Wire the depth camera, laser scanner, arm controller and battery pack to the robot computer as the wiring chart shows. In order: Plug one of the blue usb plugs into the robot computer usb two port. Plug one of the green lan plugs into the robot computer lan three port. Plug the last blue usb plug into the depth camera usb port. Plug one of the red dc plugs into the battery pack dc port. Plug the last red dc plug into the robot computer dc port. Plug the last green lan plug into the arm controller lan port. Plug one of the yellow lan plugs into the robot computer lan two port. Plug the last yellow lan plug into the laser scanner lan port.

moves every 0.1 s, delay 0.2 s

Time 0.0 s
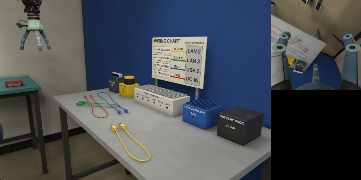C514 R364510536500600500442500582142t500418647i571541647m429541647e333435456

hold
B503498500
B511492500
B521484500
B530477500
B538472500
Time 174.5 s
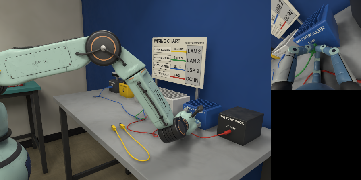C514 R564585460551518584523591466005t500486645i504503643m493510645e478506405

R500500500500500500500
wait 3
Ri483489486m521484484
R499500500t500516491i486491489m517486487
R498501501499499501500t500506496i498497497m506493495
R497501502t500496500i511505502m494500500
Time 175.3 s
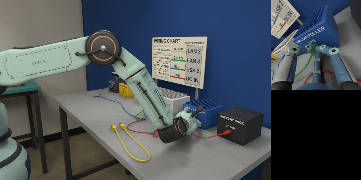C514 R564585460551518584523591467005t500486645i503503643m493510645e478506405

Rt500493501i514507504m490502502
Rt500493501i515508504m488502502
Rt500495501i508504502m488502502
R500501500t500499501i503502501m489502502
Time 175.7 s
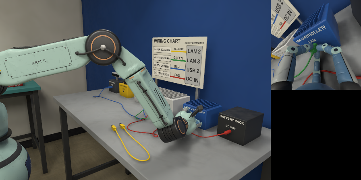C514 R564586460551519584523591466014t500482646i511507644m490510645e478506405

hold
R500501498t500501500m493503501
R500501495m495504501
R501501489
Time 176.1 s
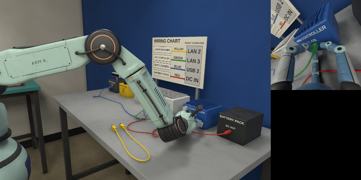C514 R564585460550519584523591466028t500478647i519511647m481509646e478506405

R502500482m498505501
R499494474m499506501
R495483466m500506501
R488469466m502503500
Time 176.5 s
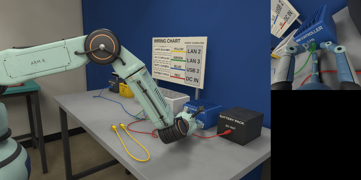C514 R564585456550519584522591466029t500479647i519511647m477509647e478505403

R480457470m504498499
R477462479494496494500
R477476488486490486500
R474488494480486482500m501498500
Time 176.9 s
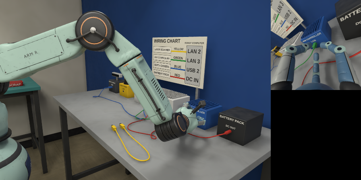C514 R559573442551519584523591466030t500479647i519511647m479514647e474492395

R470493497479484480500m501499500
R466495499480482480500
R463496501480481481500
R460499501481480481500
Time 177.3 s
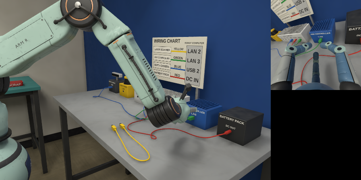C514 R547566438542529586551571451028t500479647i519511647m481511647e468479393

R457501502482478481500
R458504503483476481500
R460506503485475482500
R462508504487475482500
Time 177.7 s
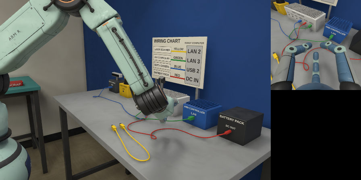C514 R529566439527543586581538455027t500479647i519511647m482511647e460469394

R463510506488474482500
R465511507489473483500
R468511507490472483500
R472512507492471483500
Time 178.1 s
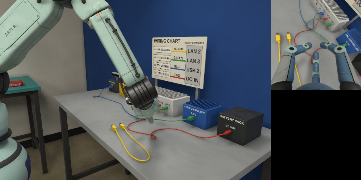C514 R511570440510555583599505485027t500479647i519511647m482511647e455464396

R477511507493472484500
R481510507494474486500
R485509507496477487500
R491508505498482490500
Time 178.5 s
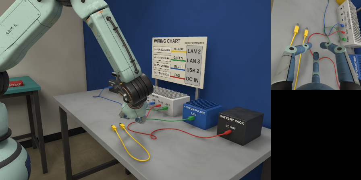C514 R498575443492565576594480527027t500479647i519511647m482511647e454463400

R495506504498487493500
R497504503499491496500
R498502502500494497500
R499501501
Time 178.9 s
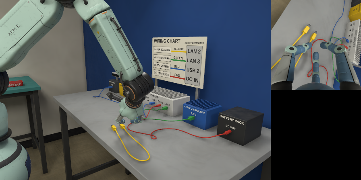C514 R493579445483570569578467553027t500479647i519511647m482511647e454463403

hold
hold
R498503504
R496506509
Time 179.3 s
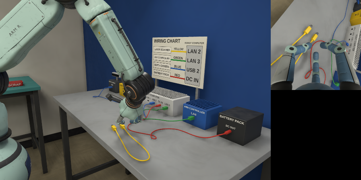C514 R493579446481571568574465557027t500479647i519511647m482511647e455464403

R495509513
R494512516500501500500
R493514516
R494514514500501499500
